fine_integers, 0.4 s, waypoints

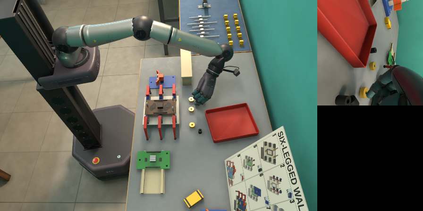R 583 -252 40, -55 15 -82, -26 -97 0, 15, tips 15 26 124, 16 67 126, 7 44 74, -10 40 66, -21 39 59. Base. Camera 426 -919 972, -2 58 -81, 98 -13 -12
58341,-25225,4042,-29006,3793,9130,1495,1501,2568,12404,1552,6745,12557,651,4381,7386,-999,4046,6562,-2126,3940,5930,0,0,0

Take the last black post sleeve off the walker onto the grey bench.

58592,-25361,1355,-29007,3793,9131,1504,1495,2564,12405,1543,6766,12556,648,4377,7390,-1000,4044,6569,-2091,3945,5898,13,-6,2
